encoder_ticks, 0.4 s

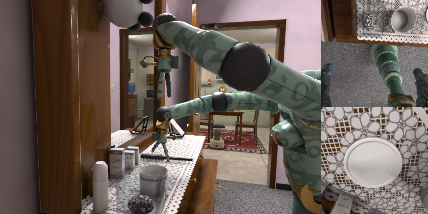R joints 88 20 -101 59 -86 72 84, 512 -89 59, 7 8 -99, -71 71 0, 83, tips 0 -65 87, 0 64 88. L joints 113 40 -81 78 -77 115 -48, 420 190 324, 0 0 -100, 0 -100 0, 83, tips 0 50 96, 0 -49 97. Torso joints 531. Camera 267 764 352, 27 -96 -10, -96 -28 1
3052,2275,903,2718,1073,2871,3000,83,0,-65,87,0,64,88,3333,2502,1123,2934,1168,3357,1504,83,0,50,96,0,-49,97,531

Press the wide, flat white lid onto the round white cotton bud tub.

3031,2238,904,2650,1075,2862,2970,83,0,-65,87,0,64,87,3333,2501,1123,2933,1168,3357,1504,83,0,50,96,0,-49,97,531
